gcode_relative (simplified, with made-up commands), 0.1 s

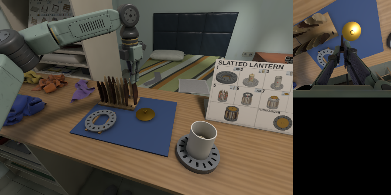R 763 -152 993, 1 0 -100, -51 -86 0, 7. Base. Camera 232 -313 1265, 81 16 -57, 17 -98 -2

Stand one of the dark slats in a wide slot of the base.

G91 G1 X-12.5 Y-12.3 Z2.8 A0.1 B0.1 C-11.7 S0.4
